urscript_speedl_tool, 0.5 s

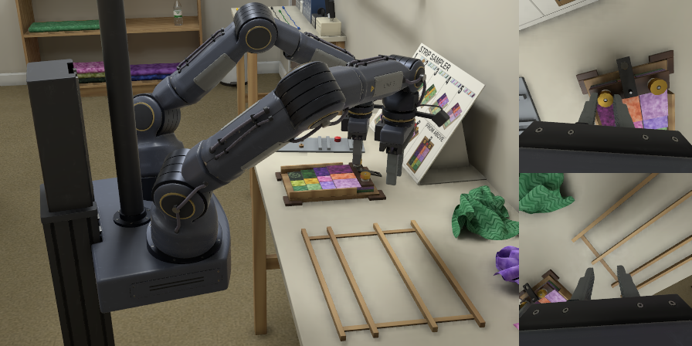R 280 613 1263, 0 100 0, -41 0 -91, 37. L 250 719 1589, 0 100 0, -22 0 -97, 25. Base. Camera 1629, -1 43 90, 100 1 0

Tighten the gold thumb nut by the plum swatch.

speedl(in_tool([0.000, 0.000, 0.000, 0.00, 0.00, 0.00]), a=5) # right
rq_move(169) # right
speedl(in_tool([0.000, 0.000, 0.000, 0.00, 0.00, 1.87]), a=5) # left
rq_move(211) # left
set_base([0.000, 0.000, 0.000])
